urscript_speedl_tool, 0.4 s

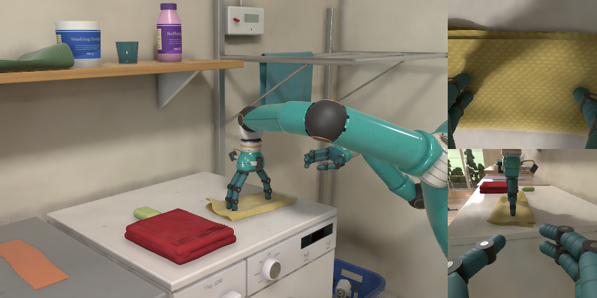R 289 395 1470, -82 17 -54, -56 -8 82, 39, tips 0 -28 145, 12 28 146, -12 28 147. L 73 449 1285, -1 100 0, 78 0 63, 120, tips 0 70 145, 12 -68 146, -12 -67 146. Camera 1317, 0 23 97, 100 0 0

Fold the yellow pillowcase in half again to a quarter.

speedl(in_tool([0.000, 0.000, 0.000, 0.00, 0.00, 0.00]), a=5) # right
rq_move(176) # right
set_thumb([0.000, 0.000, 0.000]) # right
set_index([0.000, 0.000, 0.000]) # right
set_middle([0.000, 0.000, 0.000]) # right
speedl(in_tool([-0.017, -0.025, 0.002, 0.00, -0.01, -0.47]), a=5) # left
rq_move(14) # left
set_thumb([0.000, 0.000, 0.000]) # left
set_index([0.000, 0.002, 0.001]) # left
set_middle([0.000, -0.002, 0.002]) # left
